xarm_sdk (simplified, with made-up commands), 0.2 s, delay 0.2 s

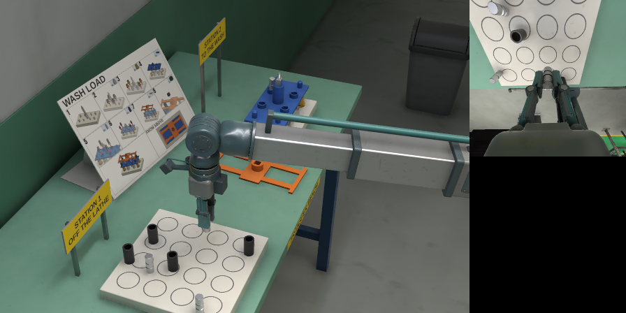R 852 179 122, 0 1 -100, -8 -100 -1, 17. Base. Camera 464 1264 1138, 23 -77 -59, -96 -28 0
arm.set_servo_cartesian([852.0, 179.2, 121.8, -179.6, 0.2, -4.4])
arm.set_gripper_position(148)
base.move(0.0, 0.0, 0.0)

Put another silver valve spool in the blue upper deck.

arm.set_servo_cartesian([839.5, 57.4, 131.7, -179.8, 0.1, -4.4])
arm.set_gripper_position(0)
base.move(0.0, -0.2, 0.0)
